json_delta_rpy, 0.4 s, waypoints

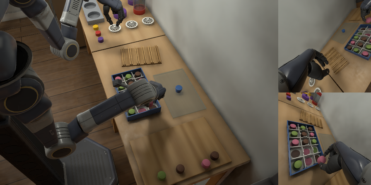R 445 -71 97, 2 2 -100, 66 75 3, 12, tips 15 28 124, 15 66 126, 6 44 71, -10 41 63, -22 39 58. L 399 325 211, 0 0 -100, -94 33 0, 13, tips 15 -33 124, 24 -61 126, 6 -61 126, -10 -40 66, -22 -39 59. Base. Camera 249 -578 852, 18 59 -79, 96 -29 0

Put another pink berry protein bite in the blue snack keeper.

{"right": {"position": {"x": -25.8, "y": 65.0, "z": -19.1}, "rotation": {"roll": 0.1, "pitch": 0.1, "yaw": -0.4}, "grip": 0.00, "thumb": {"thumb_x": 0.2, "thumb_y": 4.1, "thumb_z": -0.7}, "index": {"index_x": 0.3, "index_y": -3.8, "index_z": -0.8}, "middle": {"middle_x": -0.2, "middle_y": -0.2, "middle_z": 0.6}, "ring": {"ring_x": 0.0, "ring_y": -0.2, "ring_z": 0.8}, "little": {"little_x": 0.2, "little_y": 0.0, "little_z": 0.0}}, "left": {"position": {"x": 0.0, "y": -0.1, "z": 0.0}, "rotation": {"roll": 0.3, "pitch": 0.0, "yaw": -0.3}, "thumb": {"thumb_x": 0.1, "thumb_y": -0.4, "thumb_z": 0.1}, "index": {"index_x": 0.0, "index_y": 0.7, "index_z": 0.0}, "middle": {"middle_x": 0.0, "middle_y": 1.2, "middle_z": -1.0}, "ring": {"ring_x": 0.0, "ring_y": 0.0, "ring_z": -0.3}, "little": {"little_x": 0.2, "little_y": 0.0, "little_z": -0.5}}, "base": {"forward": 0.0, "left": -0.2, "turn_left": 0.0}}
